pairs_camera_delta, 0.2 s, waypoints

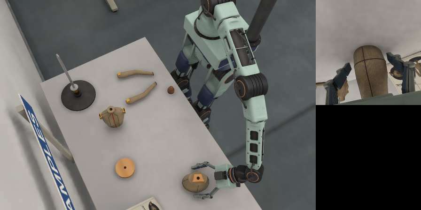R 171 348 1297, -75 30 59, 3 91 -42, 114. Base. Camera 1344, 1 -42 -91

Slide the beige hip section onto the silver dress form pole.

position x=+0 y=+0 z=+0 grip=-40 | base forward=+0 left=+0 turn_left=+0.0
